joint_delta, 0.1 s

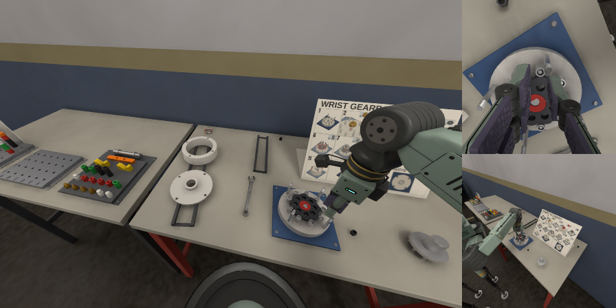R joints 106 110 -66 128 119 -96 149, 494 -197 112, 0 -2 -100, -85 52 -1, 18. Torso joints 612. Base. Head 12 42. Camera 237 18 488, 73 15 -67, 21 -98 0

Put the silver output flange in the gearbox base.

R507498489458488486452500 B500500500 E501500
